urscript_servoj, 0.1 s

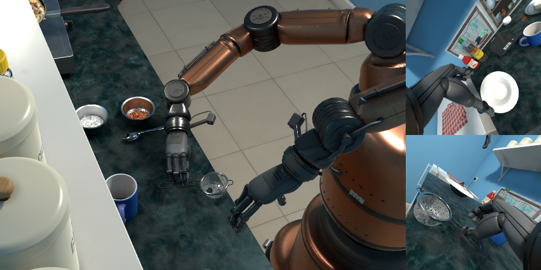R joints 53 89 63 68 -19 45 -82, 580 -145 863, 6 57 -82, 51 69 51, 25, tips 13 21 105, 18 58 105, 3 58 105, -10 59 102. L joints -13 27 -8 92 -35 29 26, 587 164 1138, 0 0 -100, -100 0 0, 81, tips 13 10 103, 18 -89 104, 3 -89 105, -11 -90 102. Torso joints 169. Camera 963 610 1924, -33 -60 -73, -91 42 7
servoj([0.9209, 1.5601, 1.0936, 1.1793, -0.3253, 0.7805, -1.4294]) # right
rq_move(177) # right
set_thumb([0.013, 0.021, 0.105]) # right
set_index([0.018, 0.058, 0.105]) # right
set_middle([0.003, 0.058, 0.105]) # right
set_ring([-0.010, 0.059, 0.102]) # right
servoj([-0.2294, 0.4698, -0.1469, 1.6061, -0.6108, 0.5123, 0.4548]) # left
rq_move(0) # left
set_thumb([0.013, 0.010, 0.103]) # left
set_index([0.018, -0.089, 0.104]) # left
set_middle([0.003, -0.089, 0.105]) # left
set_ring([-0.011, -0.090, 0.102]) # left
set_torso([0.169])

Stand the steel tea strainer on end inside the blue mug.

servoj([0.9103, 1.5722, 1.0936, 1.1449, -0.3247, 0.8045, -1.4390]) # right
set_ring([-0.010, 0.060, 0.102]) # right
